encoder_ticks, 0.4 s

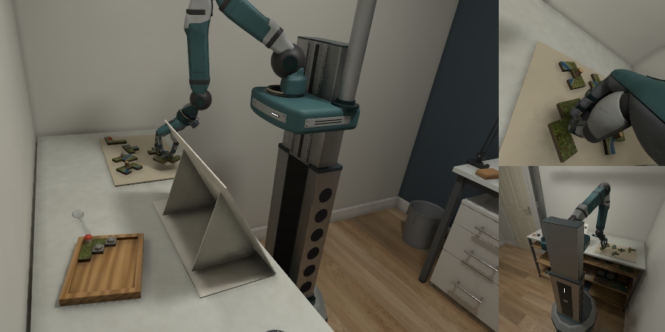R joints 28 47 138 -42 0, 415 -170 65, -1 0 -100, 89 -46 -1, 7, tips 15 33 124, 22 54 126, 4 56 125. Torso joints 784. Base. Camera 758 982 584, -47 -78 -42, -87 48 10
2363,2585,3615,1574,2044,7,15,33,124,22,54,126,4,56,125,784,0,0,2048

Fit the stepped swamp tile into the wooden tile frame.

2334,2565,3597,1607,2044,0,17,40,122,21,48,124,4,53,124,784,0,0,2048
